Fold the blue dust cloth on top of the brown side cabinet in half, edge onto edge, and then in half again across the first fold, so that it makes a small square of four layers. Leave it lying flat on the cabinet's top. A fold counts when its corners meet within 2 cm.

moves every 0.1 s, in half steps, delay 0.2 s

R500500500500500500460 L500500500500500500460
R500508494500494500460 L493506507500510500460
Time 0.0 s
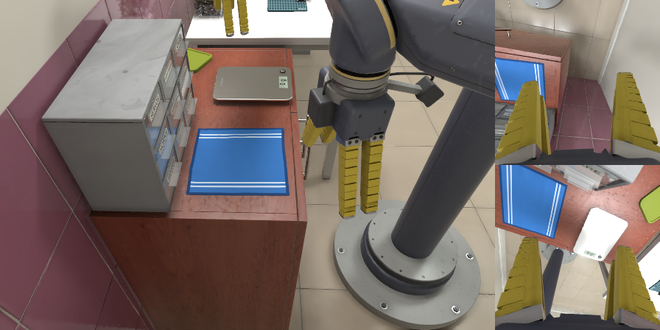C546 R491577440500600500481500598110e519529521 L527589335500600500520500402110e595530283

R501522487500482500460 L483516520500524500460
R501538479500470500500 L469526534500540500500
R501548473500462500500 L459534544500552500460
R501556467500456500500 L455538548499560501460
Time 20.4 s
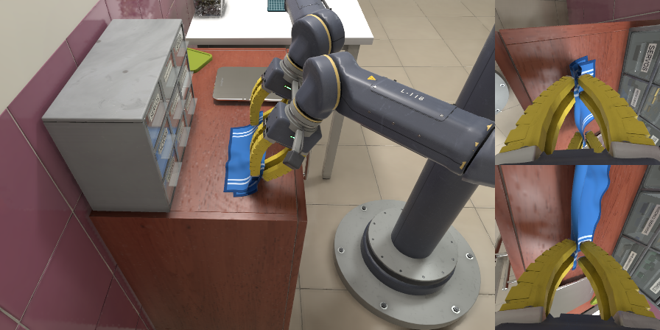C546 R506628414451587503413451505004e541578499 L504628375451587502413451505003e596570315

hold
L501502501
hold
hold
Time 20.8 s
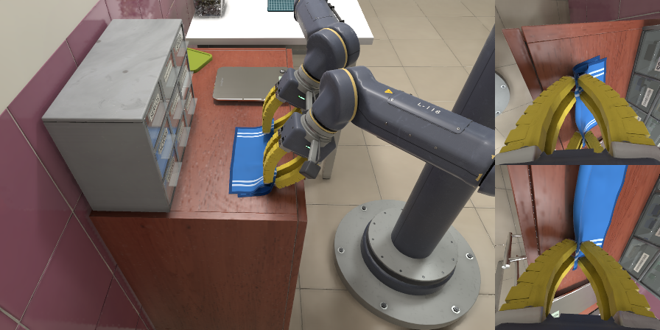C546 R511632414450586503414450505005e545581498 L509632374450586502414449505003e600574313

hold
hold
hold
hold
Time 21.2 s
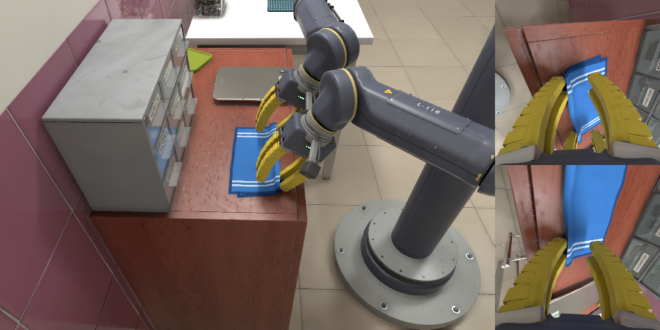C546 R511632414450586503414450505036e544581498 L509632374450586502414450505036e600574313

R514492500 L513492499
R528484500 L528484497
R541468499501500496500 L540468497501500496500
R542456497500504492504 L542456494500500492540
R527456493494522489500 L534452483499500490540
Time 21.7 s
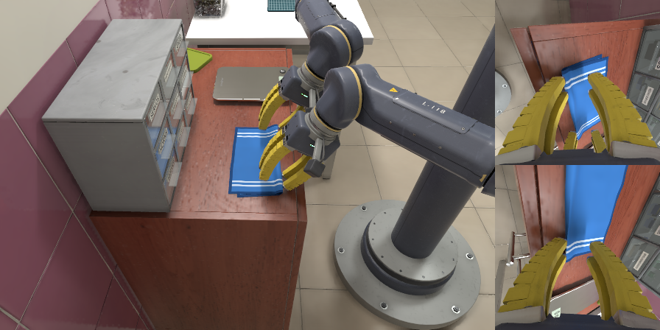C546 R514631414450586502414450505036e546581499 L512631374450586502414450504036e602574311

R507462490487544487500 L524458473499500490540
R493472484486556486500 L516462465499500490540
R487476479486558486500e507518439 L517462463500500492539
R484486473487556487500e472488449 L517464463500500492500
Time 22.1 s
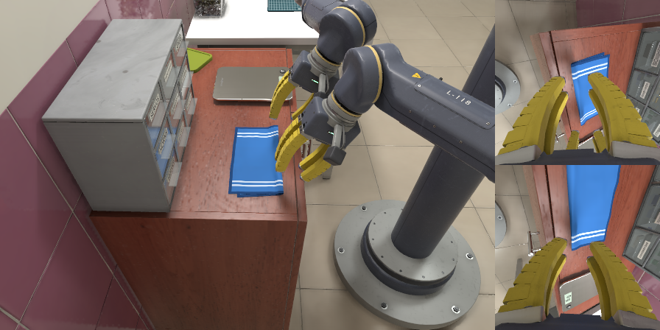C546 R519622412457590505412457520039e549586494 L519622371455589502411455505040e603571305

R483492469487556487500e436458465 L514464460499500490500
R484500470486558486500e429446474 L513464462499500490500
R482504470484558487500e451460476 L514466460500500492500
R484510470484558487500e477484472 L514466460500500492500
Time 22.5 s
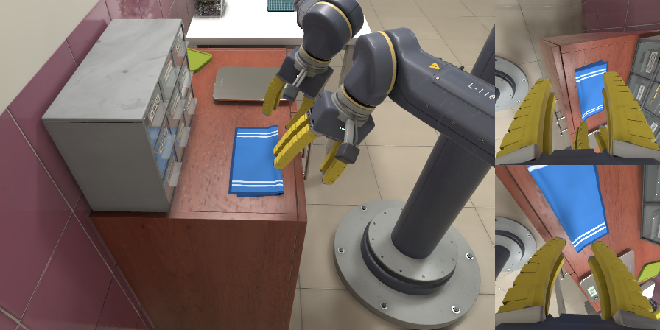C546 R517619407470595511424469558042e545584484 L523614364460592502409460505080e604565298

R486512469484556484500e496498470 L513466459500500489500
R484514470484556484500e501504473 L513466459499500490500
R484516470484556487500e504506476 L513468459500500492500
R486518472484556487500e510508479 L514470458500500492500
